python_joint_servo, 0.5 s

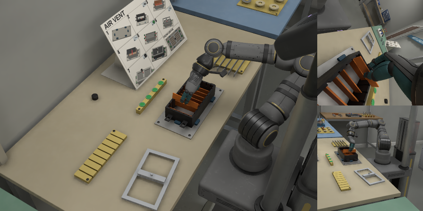R joints 113 65 106 126 -20 64 -91, 348 -47 945, 30 10 -95, -2 100 9, 0, tips 13 33 105, 20 45 105, 5 45 105. Torso joints 474. Base. Camera -81 847 1922, 37 -60 -71, -86 -51 -2
arm.servo_j([1.976, 1.140, 1.854, 2.200, -0.352, 1.123, -1.588])
arm.gripper.move(0.000)
arm.move_thumb(0.013, 0.033, 0.105)
arm.move_index(0.020, 0.045, 0.105)
arm.move_middle(0.005, 0.045, 0.105)
torso.move(0.474)
base.move(0.000, 0.000, 0.000)

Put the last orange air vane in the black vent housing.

arm.servo_j([1.966, 1.146, 1.831, 2.205, -0.365, 1.113, -1.601])
arm.move_thumb(0.013, 0.041, 0.103)
arm.move_index(0.019, 0.042, 0.104)
arm.move_middle(0.005, 0.040, 0.103)
